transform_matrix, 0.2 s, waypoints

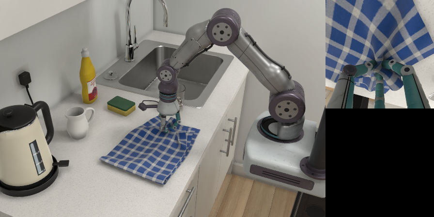R 426 49 22, -1 0 -100, -4 -100 0, 7, tips 0 -12 120, 9 5 120, -8 4 119. Camera 38 1003 781, 33 -77 -55, -92 -40 1
matrix: 0.999 -0.035 -0.006 0.426 -0.035 -0.999 -0.002 0.049 -0.006 0.002 -1.000 0.022; gripper: 0.007; thumb: 0.000 -0.012 0.120; index: 0.009 0.005 0.120; middle: -0.008 0.004 0.119

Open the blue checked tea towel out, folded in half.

matrix: 0.999 -0.035 -0.006 0.427 -0.035 -0.999 -0.005 0.050 -0.006 0.005 -1.000 0.025; gripper: 0.000; thumb: 0.000 -0.007 0.118; index: 0.003 0.002 0.117; middle: -0.002 0.002 0.116
